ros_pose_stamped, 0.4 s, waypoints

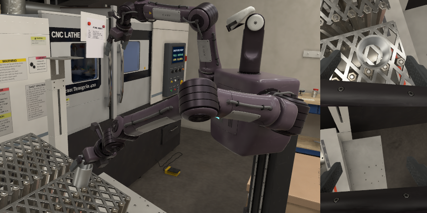R 436 -545 1573, 15 -52 -84, -78 -59 22, 110. L 610 -149 1173, 37 -62 -69, -90 -42 -10, 110. Camera 676 844 1656, -32 -92 -25, -95 32 4
right_pose: {position: {x: 0.4365, y: -0.5452, z: 1.5733}, orientation: {x: 0.873, y: -0.400, z: 0.185, w: 0.211}}
right_gripper: {position: 0.1100}
left_pose: {position: {x: 0.6100, y: -0.1492, z: 1.1726}, orientation: {x: 0.765, y: -0.511, z: 0.354, w: 0.168}}
left_gripper: {position: 0.1100}

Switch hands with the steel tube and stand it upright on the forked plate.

right_pose: {position: {x: 0.4355, y: -0.5449, z: 1.5737}, orientation: {x: 0.873, y: -0.400, z: 0.185, w: 0.211}}
left_pose: {position: {x: 0.6205, y: -0.1682, z: 1.1520}, orientation: {x: 0.765, y: -0.510, z: 0.355, w: 0.168}}
